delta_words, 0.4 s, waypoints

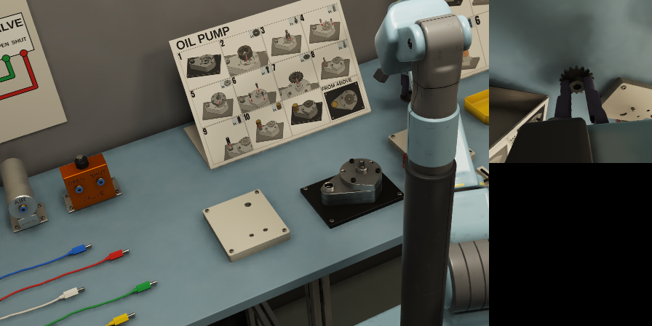R 278 922 1397, 0 100 0, 78 0 -62, 18. Camera 972, -7 61 79, 99 12 0

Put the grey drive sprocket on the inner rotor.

R left 7 up 73 near 12 tipaway 0 close 18
